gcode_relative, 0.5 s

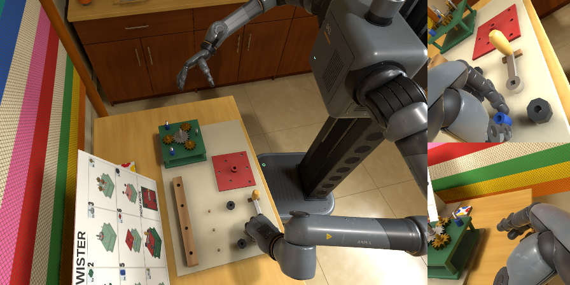R 526 -115 116, -9 80 -60, 100 9 -3, 96, tips 17 -13 122, 29 106 123, 6 107 125, -18 107 121. L 347 425 30, 0 0 -100, -50 87 0, 2, tips 16 -32 123, 25 -59 125, 6 -43 70, -13 -40 62. Base. Camera 508 615 827, -4 -55 -84, -100 4 2

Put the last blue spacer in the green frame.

T2 G91 G1 X0.2 Y0.2 Z7.7 A0.0 B0.0 C0.0 S0.0
T2 M100 (thumb) 1.2 -1.6 -0.3
T2 M100 (index) -0.1 1.2 0.4
T2 M100 (middle) 0.0 -0.1 -4.0
T2 M100 (ring) -0.1 -0.6 -2.8
